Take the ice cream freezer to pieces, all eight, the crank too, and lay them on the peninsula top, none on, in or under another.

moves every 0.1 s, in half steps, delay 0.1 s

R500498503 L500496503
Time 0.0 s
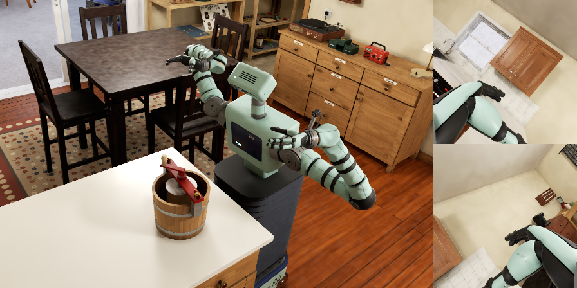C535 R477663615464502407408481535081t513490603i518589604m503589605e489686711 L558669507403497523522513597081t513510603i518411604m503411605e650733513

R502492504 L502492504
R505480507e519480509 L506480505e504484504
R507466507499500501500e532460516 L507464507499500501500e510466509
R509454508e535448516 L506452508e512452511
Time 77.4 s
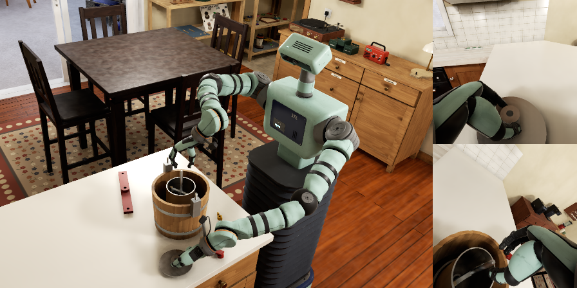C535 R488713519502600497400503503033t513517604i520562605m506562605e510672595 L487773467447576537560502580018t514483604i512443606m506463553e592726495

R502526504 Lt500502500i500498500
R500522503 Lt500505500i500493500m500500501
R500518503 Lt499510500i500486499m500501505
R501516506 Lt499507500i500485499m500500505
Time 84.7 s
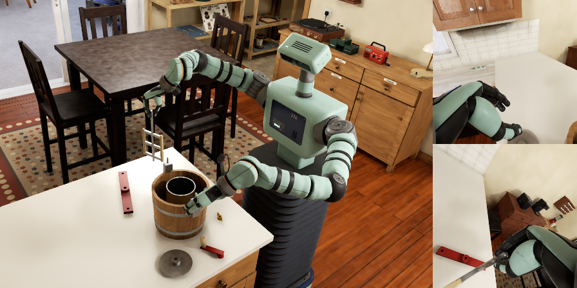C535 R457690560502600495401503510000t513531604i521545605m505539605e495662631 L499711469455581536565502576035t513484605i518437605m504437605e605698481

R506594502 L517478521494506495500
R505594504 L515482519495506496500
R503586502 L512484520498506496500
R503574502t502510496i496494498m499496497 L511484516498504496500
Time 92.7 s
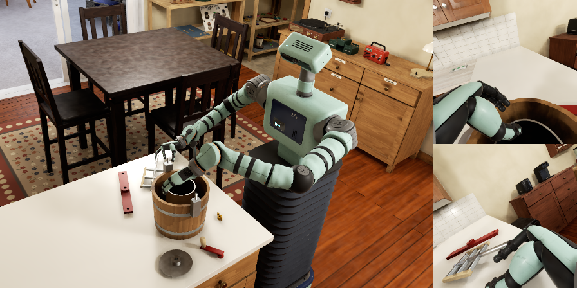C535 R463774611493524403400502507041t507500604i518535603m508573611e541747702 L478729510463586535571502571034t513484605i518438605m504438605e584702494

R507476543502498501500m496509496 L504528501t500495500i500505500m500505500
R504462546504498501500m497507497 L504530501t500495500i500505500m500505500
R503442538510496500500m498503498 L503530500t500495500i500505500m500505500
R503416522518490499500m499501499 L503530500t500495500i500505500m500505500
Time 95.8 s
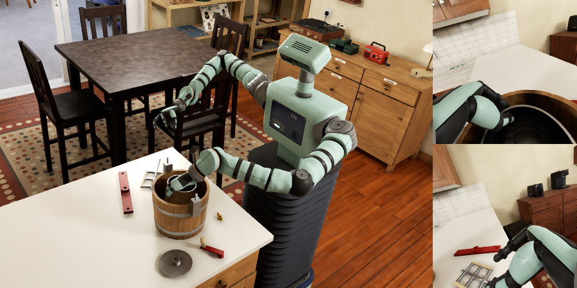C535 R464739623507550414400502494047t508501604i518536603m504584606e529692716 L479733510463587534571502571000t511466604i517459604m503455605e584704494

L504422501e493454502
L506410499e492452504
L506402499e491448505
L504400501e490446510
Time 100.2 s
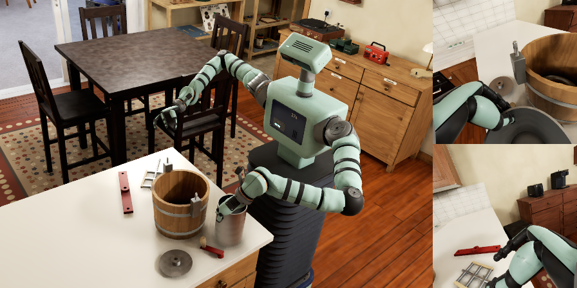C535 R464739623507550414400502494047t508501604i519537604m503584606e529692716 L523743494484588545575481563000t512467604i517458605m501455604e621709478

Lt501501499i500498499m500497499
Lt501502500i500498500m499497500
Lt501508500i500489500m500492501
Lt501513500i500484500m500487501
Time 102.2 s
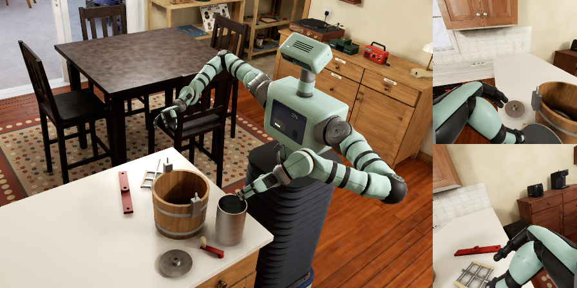C535 R464739623507550414400502494047t508501604i519537604m503584606e528692716 L541710488452576542568502573053t513494604i518428605m503428605e650694477

Rt505505500i502511503m502489499
Rt505501501i502533503m502492500
Ri501535502
Rt502499500i501526499
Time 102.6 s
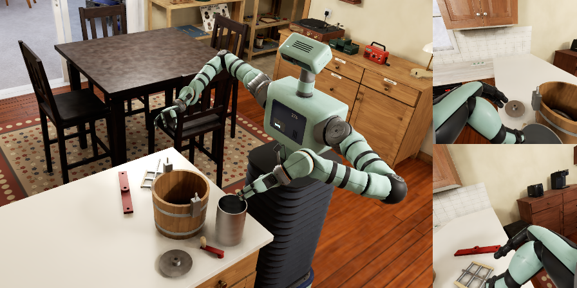C535 R464739623506550414400502494046t511503604i521548607m505577605e529692716 L541710488452576543568502573053t513494604i518428605m503428605e650694477

Ri499515498 L502498501
hold
Ri499503499
hold
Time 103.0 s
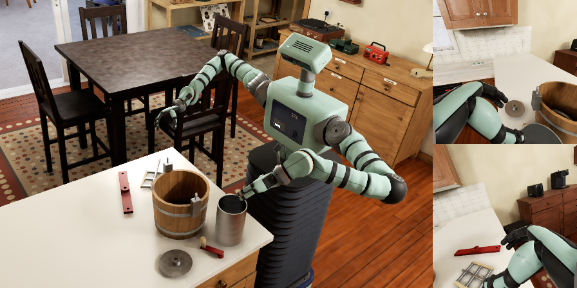C535 R464739623507550414400502494061t513503605i520575606m505576606e529692716 L541710488452577543568502573053t513494604i518428605m503428605e650694477

hold
hold
hold
hold
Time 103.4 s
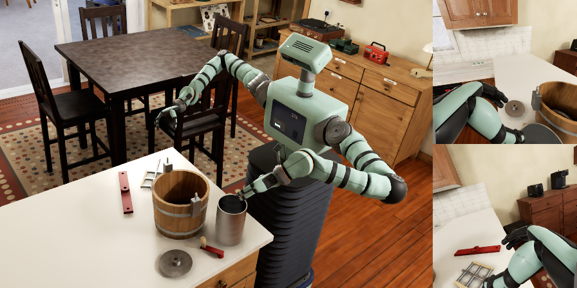C535 R464739623507550414400502494061t513503604i520576605m505576606e529692716 L541710488452577543568502573053t513494604i518428605m503428605e650694477

hold
R502498501
hold
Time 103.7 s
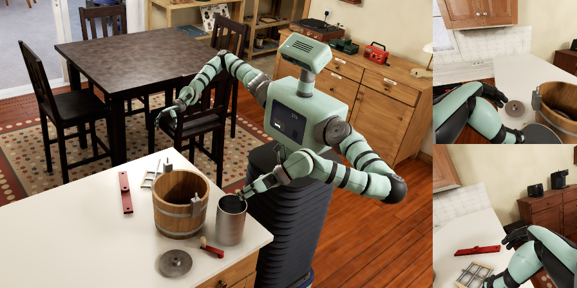C535 R464739623507550414400502494061t513503604i520576605m505576606e529692716 L541710488452577543568502573053t513494604i518428605m503428605e650694477

hold
R502496501
done
